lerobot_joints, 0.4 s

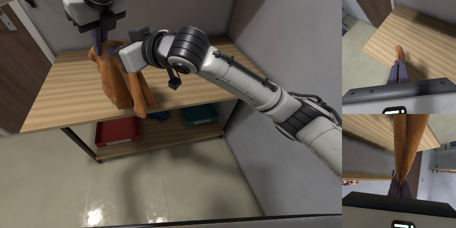R joints 63 16 -59 108 32 -54 -145, 554 138 1083, 63 71 -30, -75 66 0, 8. L joints 104 21 -89 77 71 -105 -82, 605 199 1058, 34 39 -86, 75 -67 0, 4. Torso joints 331. Base. Head -3 52. Camera 145 -4 1294, 62 -3 -78, -5 -100 0
{"right_j1.pos": 63.0, "right_j2.pos": 15.6, "right_j3.pos": -59.4, "right_j4.pos": 107.7, "right_j5.pos": 31.7, "right_j6.pos": -54.3, "right_j7.pos": -145.3, "right_grip.pos": 6, "left_j1.pos": 104.4, "left_j2.pos": 21.4, "left_j3.pos": -89.2, "left_j4.pos": 76.8, "left_j5.pos": 70.7, "left_j6.pos": -105.2, "left_j7.pos": -81.9, "left_grip.pos": 3, "t1.pos": 331.3, "forward.pos": 0.0, "left.pos": 0.0, "turn_left.pos": 0.0, "pan.pos": -3.0, "tilt.pos": 51.6}

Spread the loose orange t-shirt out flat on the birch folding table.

{"right_j1.pos": 54.6, "right_j2.pos": 16.3, "right_j3.pos": -58.9, "right_j4.pos": 107.6, "right_j5.pos": 20.6, "right_j6.pos": -41.9, "right_j7.pos": -144.4, "right_grip.pos": 4, "left_j1.pos": 107.2, "left_j2.pos": 20.1, "left_j3.pos": -96.0, "left_j4.pos": 80.8, "left_j5.pos": 66.9, "left_j6.pos": -104.6, "left_j7.pos": -76.7, "left_grip.pos": 1, "t1.pos": 332.0, "forward.pos": 0.2, "left.pos": 0.0, "turn_left.pos": 0.0, "pan.pos": -2.9, "tilt.pos": 51.6}
